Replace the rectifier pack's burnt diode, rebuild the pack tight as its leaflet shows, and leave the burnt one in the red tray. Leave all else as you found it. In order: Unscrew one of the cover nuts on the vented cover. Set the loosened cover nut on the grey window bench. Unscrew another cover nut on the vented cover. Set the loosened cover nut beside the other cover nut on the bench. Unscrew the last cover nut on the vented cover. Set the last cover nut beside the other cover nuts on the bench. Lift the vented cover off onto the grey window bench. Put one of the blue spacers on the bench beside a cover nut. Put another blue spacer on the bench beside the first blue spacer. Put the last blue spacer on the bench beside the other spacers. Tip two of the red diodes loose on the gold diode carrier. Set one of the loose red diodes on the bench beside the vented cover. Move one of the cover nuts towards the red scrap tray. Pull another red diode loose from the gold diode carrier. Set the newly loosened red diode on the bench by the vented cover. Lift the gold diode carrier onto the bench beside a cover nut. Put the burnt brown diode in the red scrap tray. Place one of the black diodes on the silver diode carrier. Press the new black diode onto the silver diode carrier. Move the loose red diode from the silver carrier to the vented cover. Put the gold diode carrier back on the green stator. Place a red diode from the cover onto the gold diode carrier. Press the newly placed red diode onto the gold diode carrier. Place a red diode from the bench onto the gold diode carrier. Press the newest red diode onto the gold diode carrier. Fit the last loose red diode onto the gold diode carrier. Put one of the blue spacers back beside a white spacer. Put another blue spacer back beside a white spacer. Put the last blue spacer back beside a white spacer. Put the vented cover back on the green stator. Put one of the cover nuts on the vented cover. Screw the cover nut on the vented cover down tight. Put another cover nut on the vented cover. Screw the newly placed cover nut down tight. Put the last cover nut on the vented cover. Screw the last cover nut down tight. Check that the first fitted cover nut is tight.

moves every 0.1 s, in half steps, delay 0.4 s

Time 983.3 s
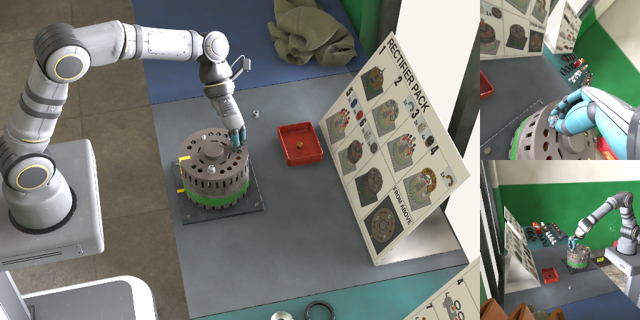C549 R488786504501600500533499406003t512532604i520546605m505549606e411713496

R502502498500544500500
R502502498500534500500t501502500e528520503
R502500500500520500500
Rt501502500
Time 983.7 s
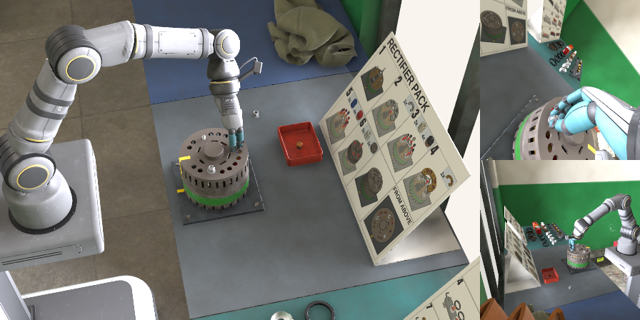C549 R488786504501600500508500400003t512532605i520546605m505548605e416717498

R500502498
hold
Rt500500499m501500500
Rt500501499
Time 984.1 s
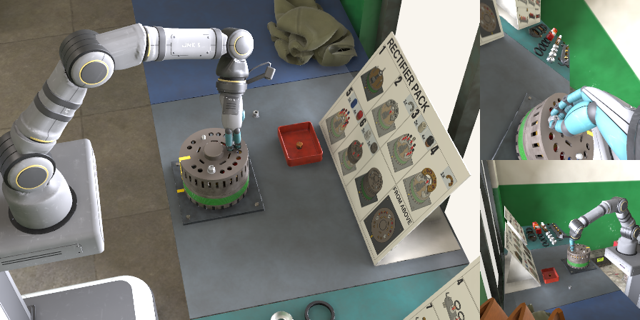C549 R488786504501600499485500401004t512531605i520547605m505548605e421720500

Rt500501500
hold
R502500498500506500500t500502500
R502502498500514500500
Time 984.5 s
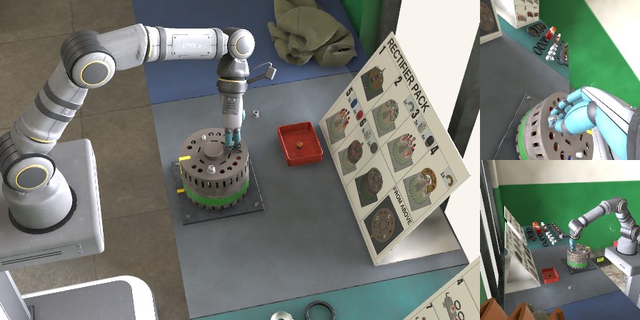C549 R488786504501600499484500401003t513531604i520547605m505547605e421720500

R502502498500528500500m500499500
R502502498500540502500
R502502498500550502500t500501500m499500500
R502502498500554500500t500502500
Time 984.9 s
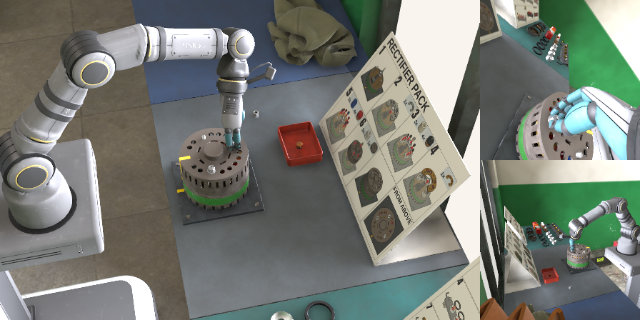C549 R488786504501600499483500401004t513531605i520547605m506548605e421721500

R500502498500548500500
R500502498500540500500m500499500
R500502498500526500500t500500499m501500500
Rt500501499m501499500
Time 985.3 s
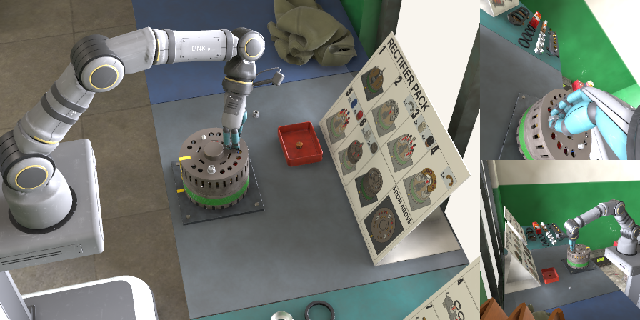C549 R488786504501600499461500408003t513531605i520547605m505547605e425725501

hold
hold
hold
hold
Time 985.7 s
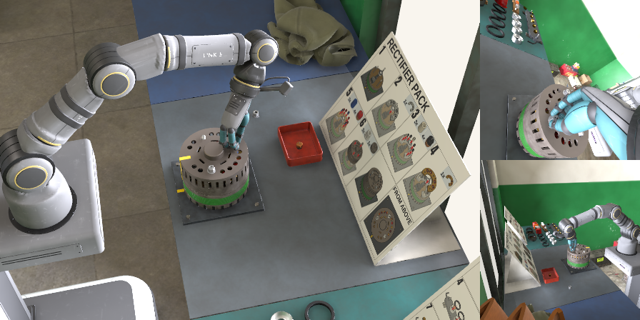C549 R488786505501600499438500422003t512531605i520548605m505547605e429730501

hold
R502502498
hold
hold
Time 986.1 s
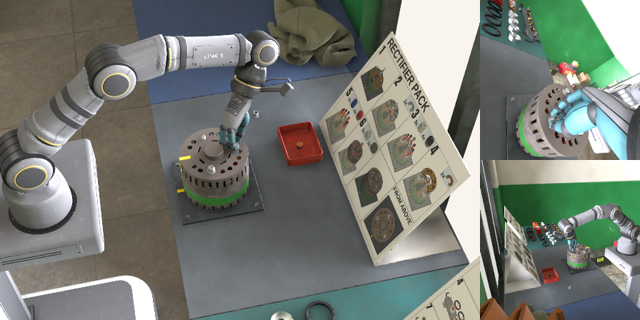C549 R487787505501600499437500422003t512531604i520547605m506547605e430730501

Rt501500500m500501500
hold
hold
Rt500501500
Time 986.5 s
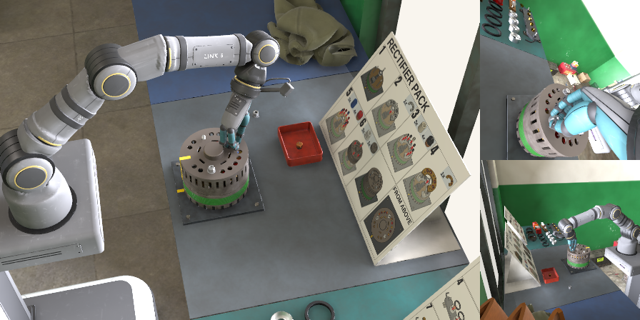C549 R488787505501600499437500422003t512531604i520547605m506547605e430730501

Rt500503500m500499500
Rt500503500i499499500
Rt500500499i500501500m500502500
Rt500495500i500506500m500506500
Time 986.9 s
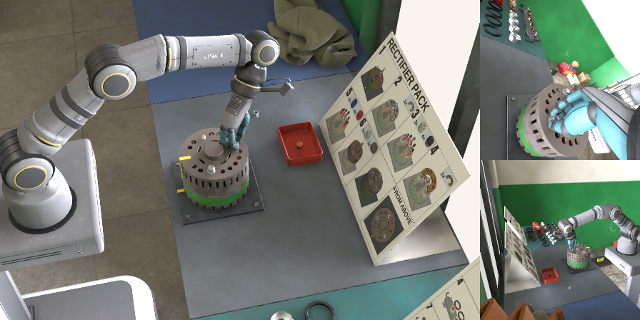C549 R488787505501600499437500422004t513531604i520547605m505547605e430730501

Rt499491500i500508500m500509500
Ri500507500
hold
Ri500502500
Rm500503501
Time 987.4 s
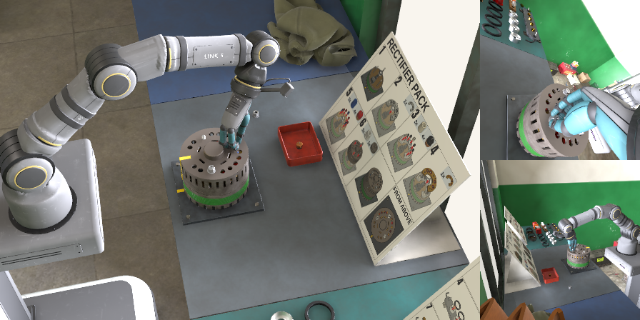C549 R488787505501600499437500422006t513530604i520549605m505549605e430730501

hold
hold
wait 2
R498500500502496500500
R498496500502488500500
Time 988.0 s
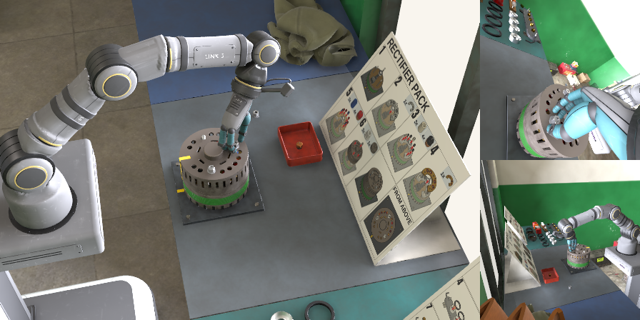C549 R488787504500600499437499422020t512523604i520556605m506555605e430730501

R498492502500476500500
R498490502500460500500
R498494500500432498500
R500496498502404498500
R498496498502386500500
R500496498500380500500
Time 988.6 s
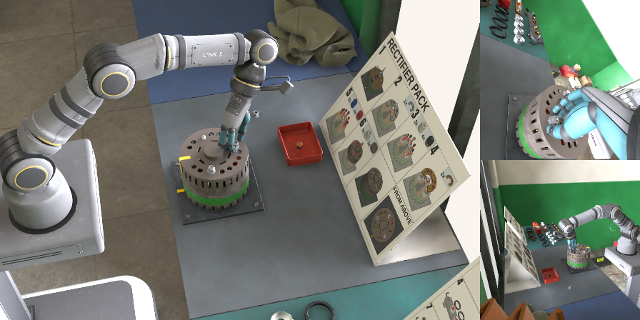C549 R488786504500600499443499418020t512523604i520556605m506556605e429729501

R500498498500380498500
R500498498500380498500
R498498500500380500500
R498500500500384500500
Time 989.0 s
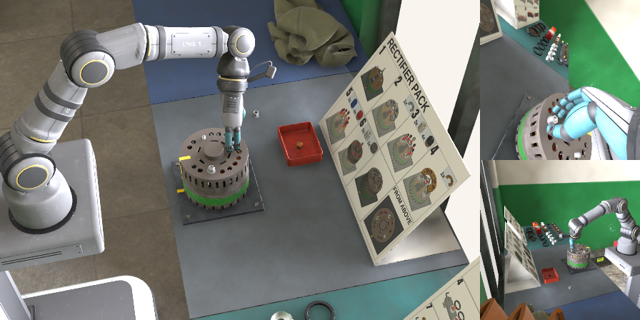C549 R488785504501600500493500400021t512523604i520556605m506557605e419719499

R500500498500406500500
R502502498502434498500
R502504498502460500500
R502506498502478500500
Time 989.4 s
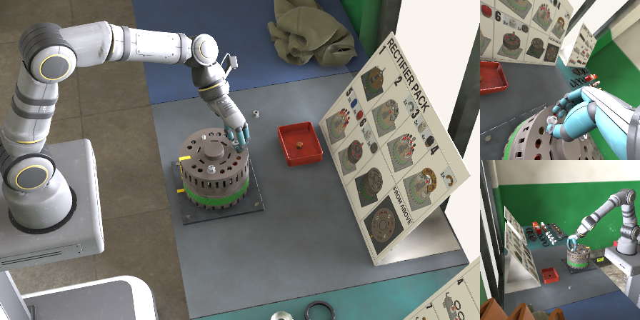C549 R488785504501600500565500424021t512523604i520556605m506557605e404709491

R502506500500488500500
hold
R500502500
hold
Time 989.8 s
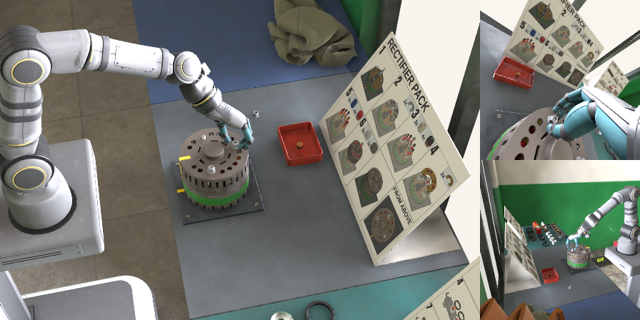C549 R489786505501600501593499464021t512523604i520556605m506557605e396706486

hold
R502500498
hold
hold
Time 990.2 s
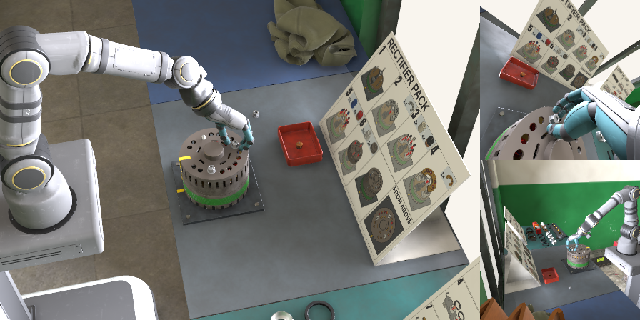C549 R489787505501600501595499469021t512523604i520556605m506557605e396706485

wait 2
R502498500t500503500i500498500m500497500
Rt500505500i500496500m500495500
Rm500495500
Rt500504500i500496500m500495500
Rt500504500i500496500m500496500
Rt501503499i500499500m500499499
Rt501512496i499496498m499495497
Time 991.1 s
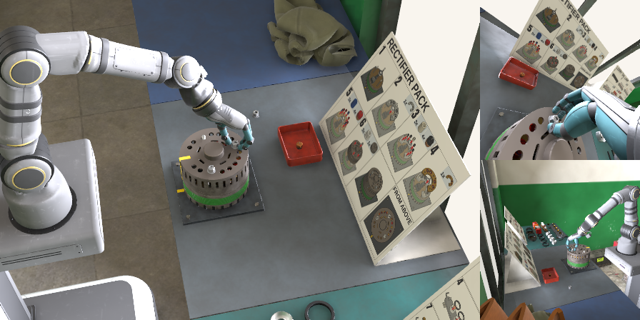C549 R489786505501600501595499469015t512526604i520554605m506553605e396706486

Rt502515494i499494497m499494496
hold
Rt502516494i499493498m500494498
Rt502518492i498492497m500493497
Rt503521491i498491497m500492497
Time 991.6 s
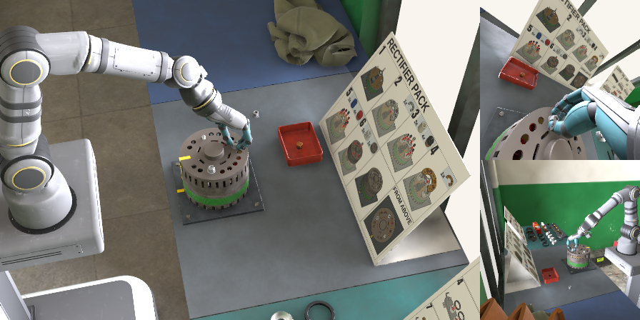C549 R489786505501600501595499469007t513530604i520550605m505549604e396706486

Rt503523489i498490496m500491496
Rt504524488i498489495m500490495
Rt504526488i498487495m500489495
hold
R502500500502502500500
R504500502502510500500t503525488i496489496
R504500502500520500500t502522491i496492497m499491496
R504500502500534500500t502519492i497492497m499492497
R502500502500546500500t502517493i498492497m499493497
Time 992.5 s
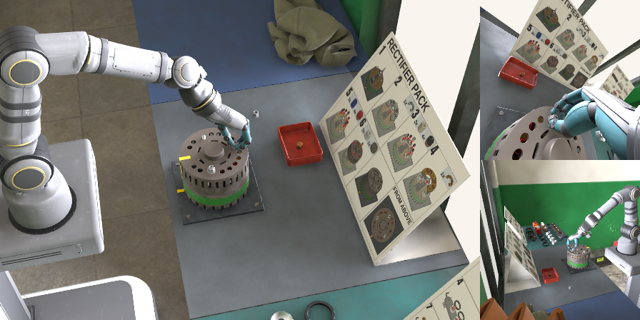C549 R488786504501600501595499469004t513531604i522548604m506548604e396706485

R502500500500552500500t503515494i498493497m499494497
R502500500500554500500t504513495i498494498m499494497
R502500500500556500500i499495498
R502500500500556500500t507515494i499494497
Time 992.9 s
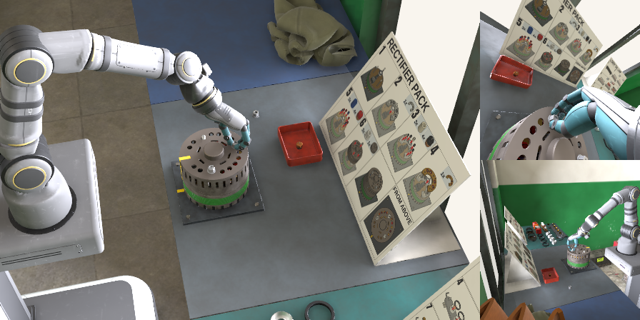C549 R489786504501600501587499451005t511531604i520549605m506549605e398707487

R502500500500556500500t508518493i498492497m499492496
R504500500500554500500t509520492i498492497m499491496
R504500500500554500500t510522490i498490496m500489495
R502500498500554500500t510523490
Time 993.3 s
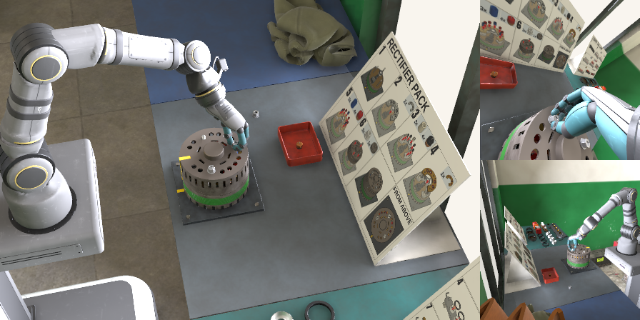C549 R488786504501600500568499427005t509531603i520548605m505549605e402708490

R504500500500546500500t511521491m500492496
R504500500500534500500t511518492i497491496m499493496
R504500500502520500500t512514494i497493497m499494497
Rt513511496i497494498m500496498
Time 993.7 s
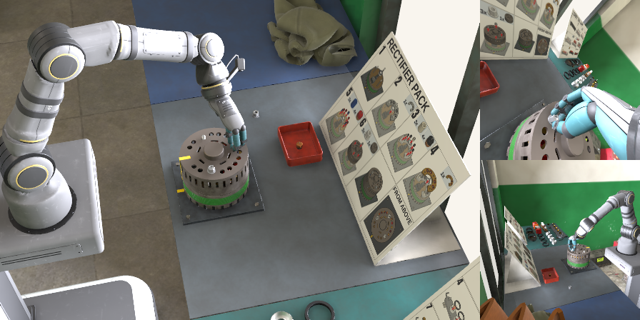C549 R488786504501600500536499407002t508533603i521548604m505547604e410713495

Rt513509497i498495498
Rm500497499
Rt512509497
R504500498500502500500
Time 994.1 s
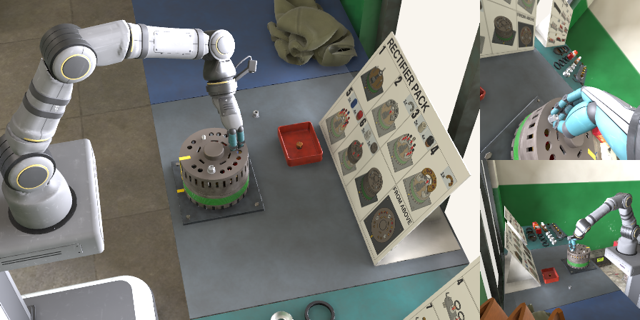C549 R488787504501600500521500402001t507534602i521548604m505547604e413715497

R506500497500510500500t512511496i498493497
R506500497500522500500t512513495i497491497m500496498
R504500496500536500500t509515494
R504500496500546500500t505519492i497490496m500493496
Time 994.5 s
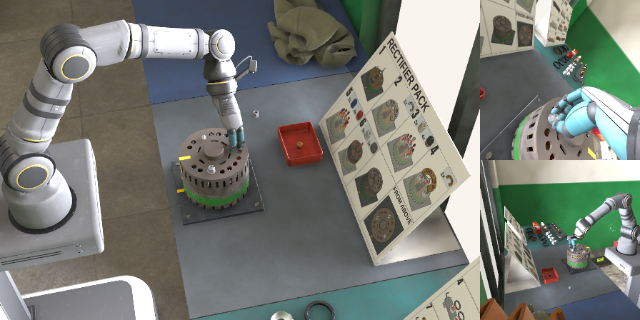C549 R488786505501600500521500402003t508532603i521549605m505547604e413715497

R502500496500552500500m500492496e539530508
R502500496500554500500t502519492
R498500498500546500500t495509496i499493497
R498500502500534500500t493508496i499494498
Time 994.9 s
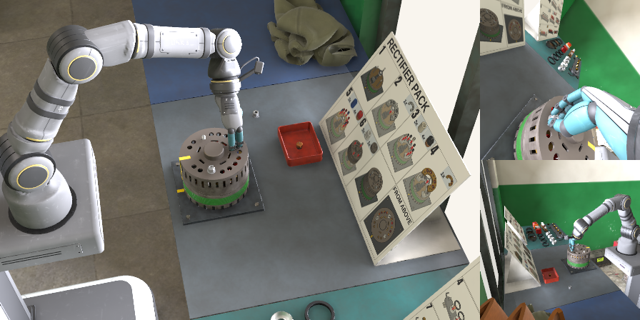C549 R488786505501600500505500400005t516531604i520549605m504548605e416716498

R500500504500518500500t493507497i500493498
Rt493506498i499494498
R498500504502502500500t493505498
Rt493503499i499495498m501494497
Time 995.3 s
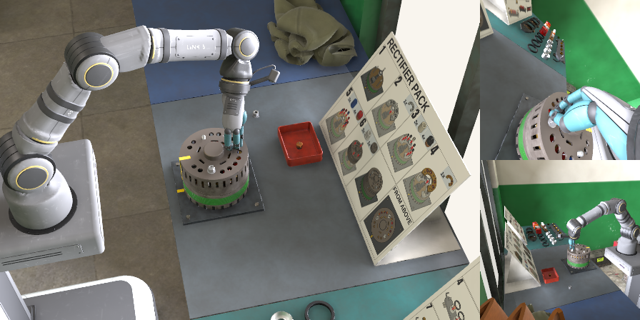C549 R488786504501600499474499403000t522542600i519546604m504546604e422722500

Rt492500500i500497499m501496498
Rt493498501m500496499
Rt492494502i500501500m500499499
Rt491486504i500506501m500505501
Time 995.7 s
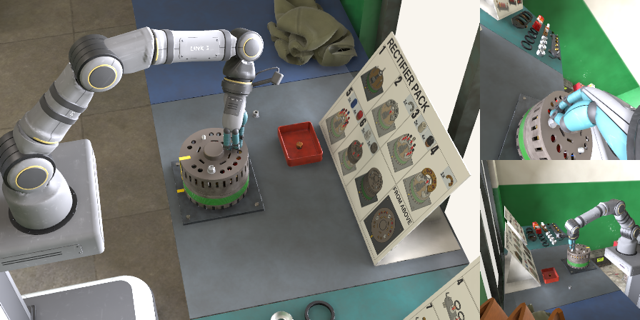C549 R488786504501600499468499405000t522543600i519546604m504546604e424723500

Rt491481505i501509501m500509501
Rt490479505i501508501m500509501
Rt489479503
Rt488477503
Rt487482501
Rt498498501
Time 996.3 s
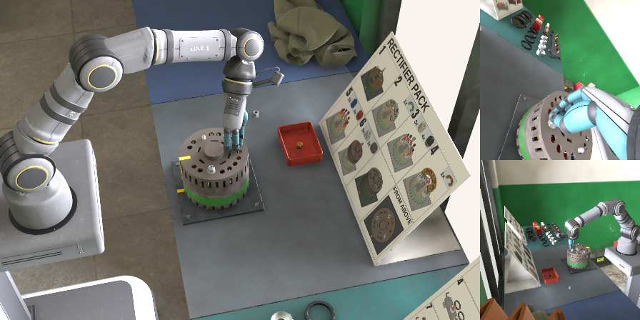C549 R488786503501600499468500405000t521538601i519551605m505551605e424723500

Rt503505500
Rt504507500
hold
hold
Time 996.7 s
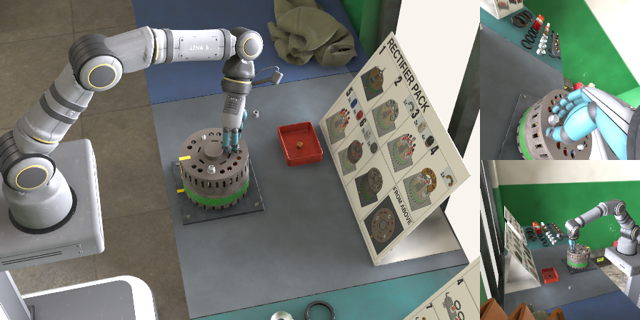C549 R488786505501600499468500405027t510517604i520556605m505557605e424723500

Rt501501500
hold
hold
hold
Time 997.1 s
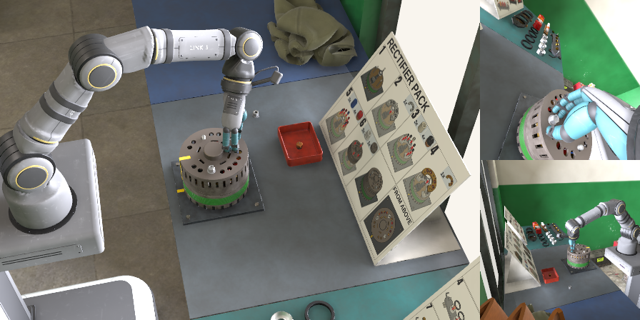C549 R488786504501600499468500405022t512522605i520556605m505557605e424723500

R502492498
R502486498
R500478498500496500500
R500474500500490500500
R500472502500482500500
R503474506500476500500
R502482504500480500500
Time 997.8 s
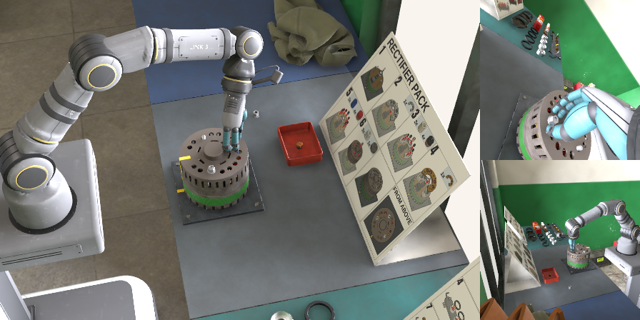C549 R488785504501600499468500405022t513522605i520556605m505557605e424723500

hold
hold
hold
R503500506500494500500
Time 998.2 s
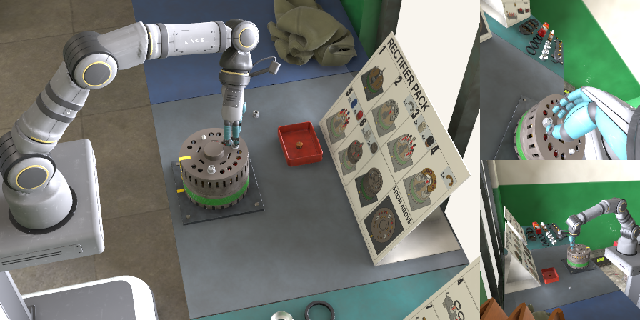C549 R488781505501600500478500402022t513522605i520556605m505557605e421721500

R503500514500484500500i500501500
R505500526500472500500
R505500534500462500500t500499500m500501500
R506500540500458500500
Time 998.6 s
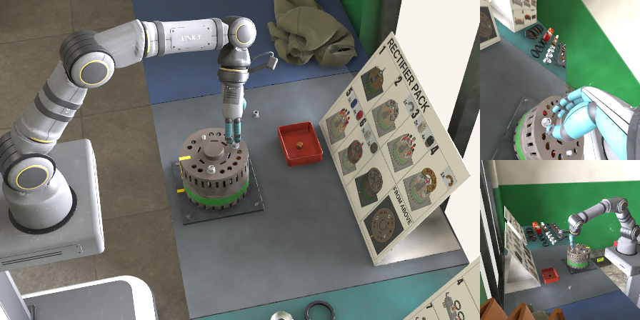C549 R488780505501600500483500402022t513522605i520556605m505557605e420720500

R506500542500456500500i500501500
R506500542500456500500
R508500541500456500500
R508502541500456500500
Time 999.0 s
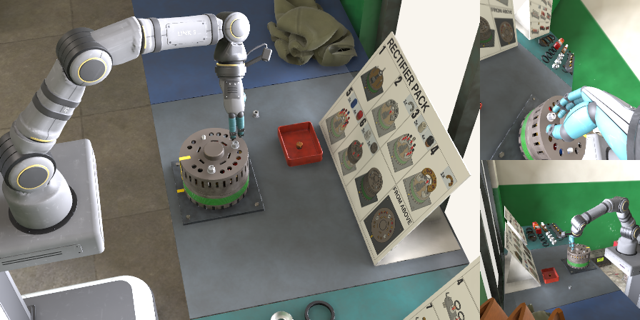C549 R489780510501600500501500400023t513522605i520557605m505557605e419720500

R510502541502456500500
R508502543502456500500
R508502543502456500500
R510506543500456500500
